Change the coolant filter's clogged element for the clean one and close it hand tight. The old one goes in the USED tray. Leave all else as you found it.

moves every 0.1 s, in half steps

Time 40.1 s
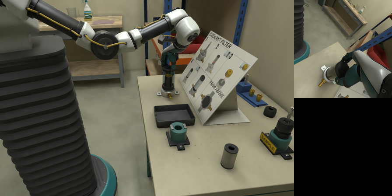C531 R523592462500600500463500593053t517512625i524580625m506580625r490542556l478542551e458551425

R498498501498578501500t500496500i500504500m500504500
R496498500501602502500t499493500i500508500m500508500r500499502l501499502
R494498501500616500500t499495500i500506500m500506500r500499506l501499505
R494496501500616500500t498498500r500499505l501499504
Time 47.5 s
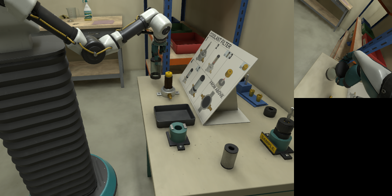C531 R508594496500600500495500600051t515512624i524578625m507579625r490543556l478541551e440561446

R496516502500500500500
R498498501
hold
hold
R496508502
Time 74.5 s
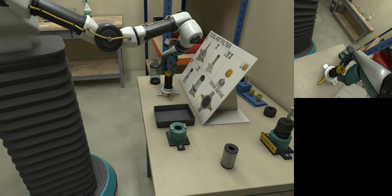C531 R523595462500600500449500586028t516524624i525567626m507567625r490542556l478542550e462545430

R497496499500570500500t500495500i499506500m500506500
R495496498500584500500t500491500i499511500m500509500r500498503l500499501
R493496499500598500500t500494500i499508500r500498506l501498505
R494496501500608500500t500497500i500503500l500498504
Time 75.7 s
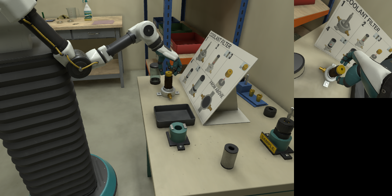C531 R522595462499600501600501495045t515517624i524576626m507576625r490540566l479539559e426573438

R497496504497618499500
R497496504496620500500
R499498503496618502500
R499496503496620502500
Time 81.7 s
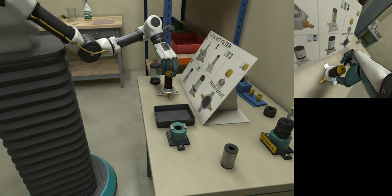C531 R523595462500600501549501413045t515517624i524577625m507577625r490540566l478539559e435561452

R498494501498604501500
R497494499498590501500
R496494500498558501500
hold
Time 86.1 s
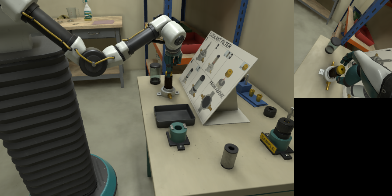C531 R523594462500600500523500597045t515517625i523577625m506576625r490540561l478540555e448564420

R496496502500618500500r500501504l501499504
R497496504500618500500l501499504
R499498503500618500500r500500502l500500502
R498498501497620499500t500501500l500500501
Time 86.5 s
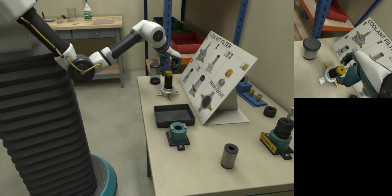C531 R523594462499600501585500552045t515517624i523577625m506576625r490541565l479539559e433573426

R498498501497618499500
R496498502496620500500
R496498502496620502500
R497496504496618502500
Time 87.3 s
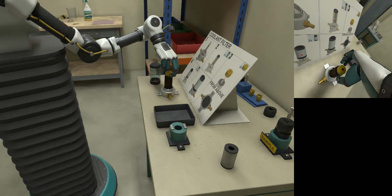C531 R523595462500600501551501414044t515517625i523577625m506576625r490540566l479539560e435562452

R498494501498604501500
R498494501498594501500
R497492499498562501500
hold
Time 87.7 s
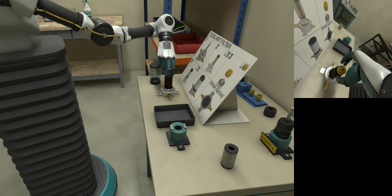C531 R523594462500600500500500400044t515517625i523577625m506576625r490540566l479539560e449546456

hold
hold
hold
R496498502500496500500t500512500i500488500m500488500
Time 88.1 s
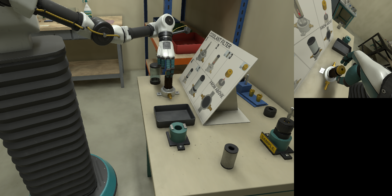C531 R523594462500600500500500400043t515518625i523576625m506576626r490540566l479539560e449545456

R496498502502488499500
R496498500502470499500t500512500i500488500m500487500
R496496500500450500500t500500499i500499499m500498499
R496498502500420500500t501513496i499494498m500494497r500500499l500500499
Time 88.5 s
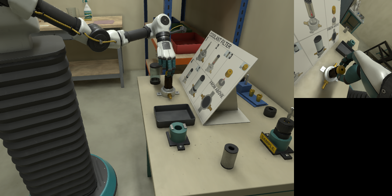C531 R523594462499600500523500403027t516525625i524567625m506567626r490540566l479539560e444551455

R497498504500398500500t502526491i499489496m499489494r500500497l501500497
R496496502501384497500t502534487i498483495m499484493
R498496501499382498500t502532487r500500497l501501497
R497496499499380498500t502532487m500483493r500500497l501500497
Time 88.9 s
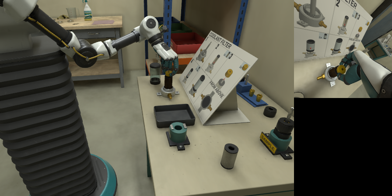C531 R522595462499600500584501445024t516528624i524566625m505566625r490540562l479540556e430566449

R497496499499382498500i498483494l500500498
R497496499501380497500r500500497l500500498
R498496501500380500500
R498496501500380500500r500501497l500501498
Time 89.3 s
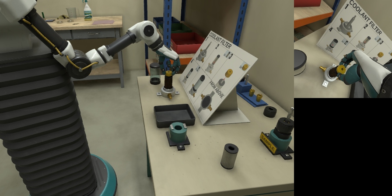C531 R522594462500600500598500522023t516528624i525566625m506566625r490540559l479540554e427573438

R498496501500382500500
R498496501502380499500
R499496503501382502500m500484493r500501499l500501499
R499496503501378502500
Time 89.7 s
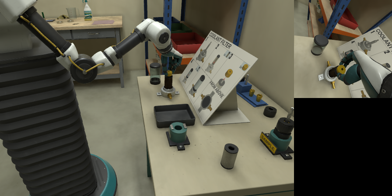C531 R523594462500600499553500585023t516527624i525566625m506566625r490542557l478541552e437571422

R496496502501380502500
R496496502501380502500i497484495r499501499l500501499
R496496502501384502500
R496496502501398502500
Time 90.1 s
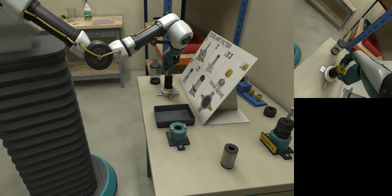C531 R523594462500600500477500597024t516527624i525566625m507566625r490542556l478542551e453558422

R496496502501416502500
R496496502500426500500
R496492500500446500500
R496486500
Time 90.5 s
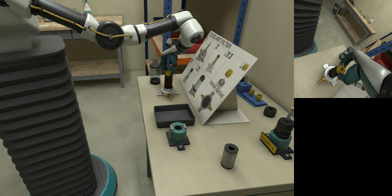C531 R523594462500600501439500579024t516527624i525566625m507566625r490542556l478542551e463543431

R496486500
hold
R496494500
hold
hold
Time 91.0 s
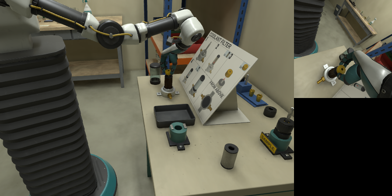C531 R523593462500600500438500579024t516527624i525566625m507566625r490542556l478542551e463542431

R496484502t502530488i497485495m499486494
R498470505500502500500t501526491i497487496m499488495
R502468523500514500500t501523492i497488496m500489496
R509476542500526500500t501521494i497489497m500490497
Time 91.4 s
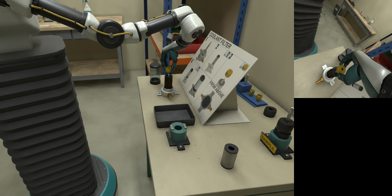C531 R523589463500600500441500580024t515527624i524566625m506566625r490542556l478542551e463542431

R512492556500536500500t501519494i498490497
R511506555499540498500t501518495m500491497
R507518547499540498500t501518495i498491498
R506522544499540498500t501517495
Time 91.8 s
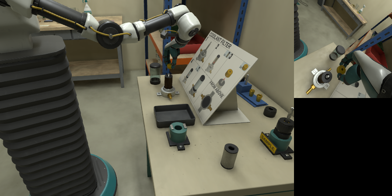C531 R526590473500600500463500593025t515527624i524566625m506566626r490542556l478542551e461544435

R506524544501540497500m500492497
R506526544501540497500t501516496
R504530545501542497500
R505530542499540498500i499491498
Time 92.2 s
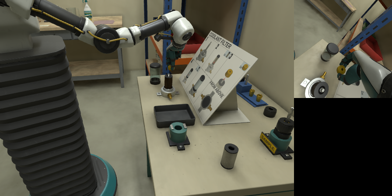C531 R528596482501600500489500599025t515526624i523566626m506566626r490542556l478542551e457548438

R503536543500540500500
R506538544502540499500i499492497
R504544545502540499500
R502548541500538500500
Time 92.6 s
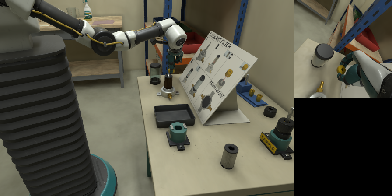C531 R529604490500600500516500599025t515526624i524566625m506566625r490542556l478542551e453551442

R501556530500528500500
R499562516500518500500
R498542505
hold
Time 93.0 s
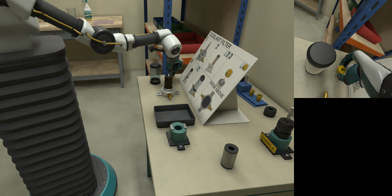C531 R529615494499600500530500595025t515526624i524566625m506566625r490542556l478542551e452551445

R498498501
hold
hold
hold
R496508502
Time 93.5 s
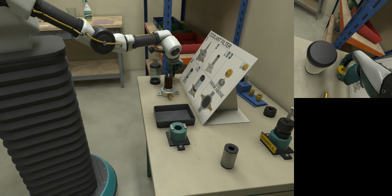C531 R530615494500600500530500595025t515526624i524566625m506566625r490542556l478542551e452551445

R498522501
R496526500
R497520499
hold
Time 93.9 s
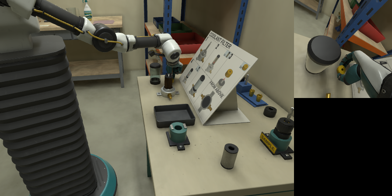C531 R529620494500600500530500596025t515526624i524566625m506566625r490542556l478542551e453548445

R497500499
R496498500
hold
hold
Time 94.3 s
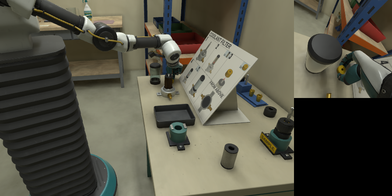C531 R530621494500600500530500595025t515526624i524566625m506566625r490542556l478542551e454548446

hold
R496496502t501508498i499496499m500496499
R496492502t501500500i500500501m500499500
R498476501t500498500i500502500m500502500
R497458499t500496500i500504500m500504500
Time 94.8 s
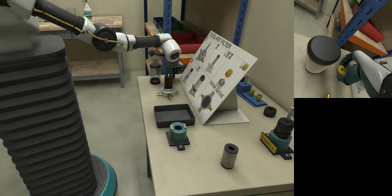C531 R530618494500600500530500595029t515524625i524568625m506568626r490542556l478542551e453548445

R497434493499500494500t499491500i500511500m500512500r500499502l500499501
R495418485497498490500t500486500i500515500m500515500r501497503l501498505
R492404470497498484500t500490500i500510500m500511500r500499506l500499503
R492398460494496478500r500499504l501499505
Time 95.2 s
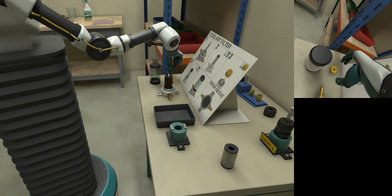C531 R529603490508600499529499596056t515511625i524582625m506582626r490540561l478540555e447557443

R490400447491496471500i500501500l501499504
R488406439490496465500r500500502
R477434425489496463500r500500502l500499502
R467464409488496461500r500500502
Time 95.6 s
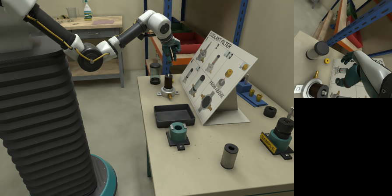C531 R527587477531595493526499597057t515511624i524582625m506583626r490540564l479539559e439566438

R461502406488498466500r500500502l500500501
R462530412491498471500r500500502
R472554442494500483500
R487564473497500493500
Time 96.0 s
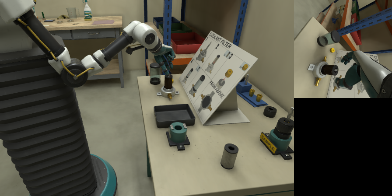C531 R522593462546588489525499597057t515511625i524582625m506583626r490540566l478539559e426577426

R496560495
R498544501
R497522504
hold
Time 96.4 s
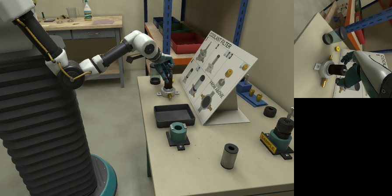C531 R522602462546588488525500597057t515511625i524582625m506583626r490540566l478539559e423578424

hold
hold
R498496501t500512500i500488500m500488500
hold
Rt500511500i500488500m500487500
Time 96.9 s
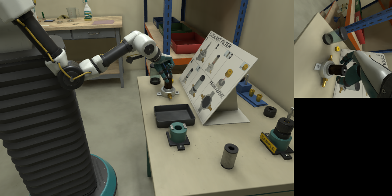C531 R522602462546588488525500597039t515519625i524573626m506574626r490540566l478539559e423578424

Rt500510500
Rt500499500i500499500m500499500
Rt500504498i499497499m500497498r500500499
Rt501509497i499495498m500495497r500500497l501500497
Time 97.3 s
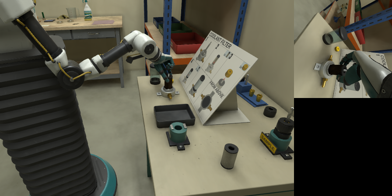C531 R522602462546588488525500597034t515521625i524570626m507570626r490540566l478539559e423578424

Rt501513497i499494498m500493497
R498488501r500500497
R498474501i499493499r500500497l501500498
R498452501l501501498
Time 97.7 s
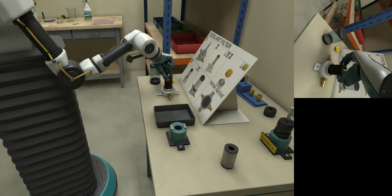C531 R522600462546588488525500597032t515522624i524569625m507569625r490540562l479539556e423578424

R498430501r500500497l500500498
R497408499l500500498
R496390495r500501497l500500498
R496400473500506500500
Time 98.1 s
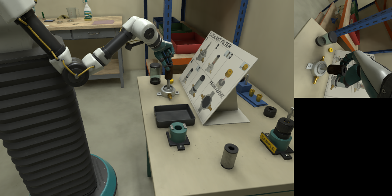C531 R522584462546588488525500597032t515522624i524569625m507569625r490540559l479540553e428576426

R494432436500514500500l500501498
R489474403500520500500
R487502386499522498500r500501499l500501499
R486522384499522498500
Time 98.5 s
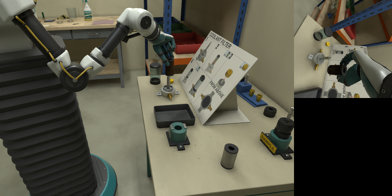C531 R520577446545588483536499593032t515522624i524569625m507569625r490541557l478541552e430576410

R486536389499522498500
R488544393500518500500r499501499l500501499
R489546394500516500500
R492540402500512500500
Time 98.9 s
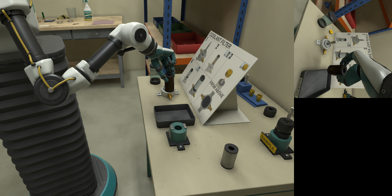C531 R518585424543587477548499588032t515522624i524569625m507569625r490542556l478542551e423572381

R494536414500510500500
R495524440498506501500
R497510470
hold
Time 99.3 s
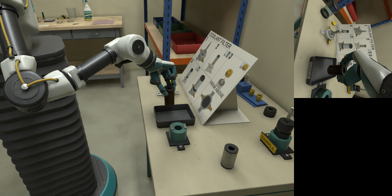C531 R517590410541588475552500585032t515522624i524569625m507569625r490542556l478542551e419563363

R499498503500500500500
hold
hold
hold
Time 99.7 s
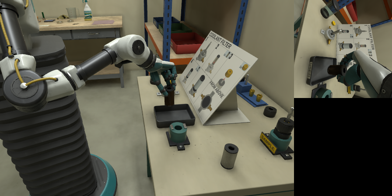C531 R517590411541588475552500585032t515522624i524569625m507569625r490542556l478542551e419563363

hold
hold
R502498504
hold
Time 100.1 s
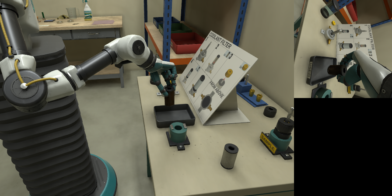C531 R518591411541588475552500585032t515522624i524569625m507569625r490542556l478542551e419563363

hold
hold
R499528503
R499560503
R499578503
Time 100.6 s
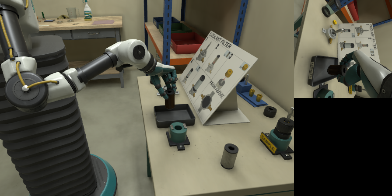C531 R518596411541588475552500585032t515522624i524569625m507569625r490542556l478542551e417566366

R499566503
R499552503
R498536501
R498518501
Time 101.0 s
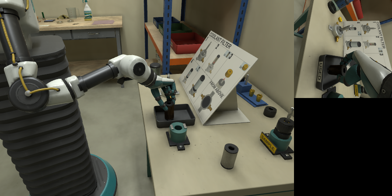C531 R518607411541588475552500585032t515522624i524569625m507569625r490542556l478542551e414571372

hold
hold
R499498503t500509498i500495499m499496499r500501500
R501492502t500503500i500498500m500499500
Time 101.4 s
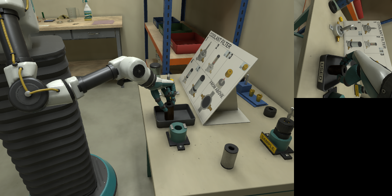C531 R518608411541588475552500586032t515522624i524569625m506569625r490542556l478542551e414571372

R501476502t500499500i500501500m500501500r500499500
R504458498500502500500t500497500i500503500m501503500r500499500
R516442483500504500500t500495500i500505500m500505500
R534438464500508500500t500489500i500513500m500512500r500499504l500498504
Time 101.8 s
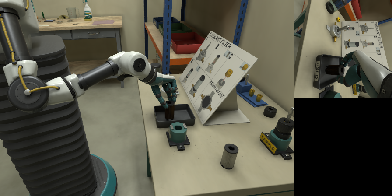C531 R519602410541588475553500585039t514519624i524572626m507573625r490542556l478542551e416568369

R555446440498510501500t501492500i500510500m500510500l500499503
R569462422498514501500m500506500r500499507l501498505
R575474412498516501500l501499503
R574480409500516500500r500500504
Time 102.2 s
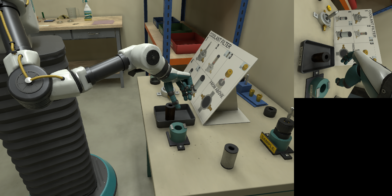C531 R531594395538588471560501580056t515511624i524582626m507582625r490540563l478539556e426558361

R568486407500514500500r500500502l500500502
R564492402499514498500t500501500r500500502
R558500401499514498500l500500502
R556504400499512498500r500500501
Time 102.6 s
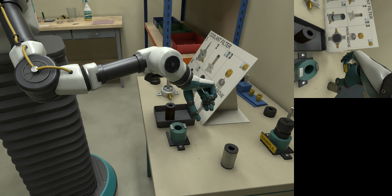C531 R544593376535588468567501574056t515511624i524582626m507582625r490540565l478539558e433552360

R555506398499512498500l501500501
R555506402499510498500l501500501
R550508411499510498500
R540506432499508498500
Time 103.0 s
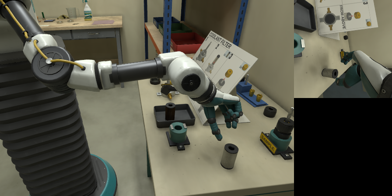C531 R555595357533588465572500569056t515511624i524582626m507582625r490540566l479539559e443548366

R521502461
hold
hold
R495496503500500500500
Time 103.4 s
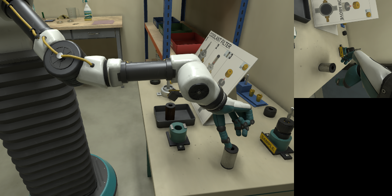C531 R558596351532588465574500567056t515511624i524582626m507582625r490540566l479539559e448546369

R496496502
hold
hold
R495518507
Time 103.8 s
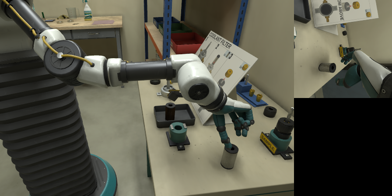C531 R558596351532588465574500567056t515511624i524582626m507582625r490540566l479539559e448546369

R494538512
R493550512
R495544509
R495536504
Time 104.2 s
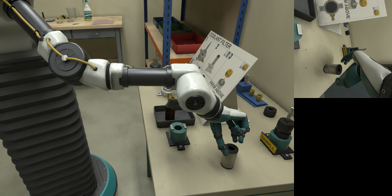C531 R557605353532588465574500567056t515511624i524582626m507582625r490540566l479539559e449548373

R495528503
R496512502
hold
hold
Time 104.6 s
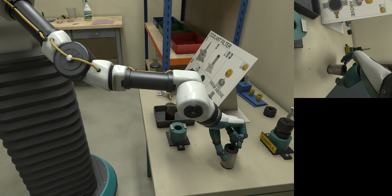C531 R557609353532588465574500567056t515511624i524582626m507582625r490540566l479539559e451548375

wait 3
R494492501
R492492502
hold
hold
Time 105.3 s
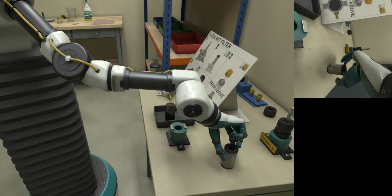C531 R557609353532588465574500568056t515511624i524582626m507582625r490540566l479539559e450549374

R496494502
hold
Rt500511500i500489500m500489500
Rt500512500i500488500m500488500
Rt500512500i500488500m500488500
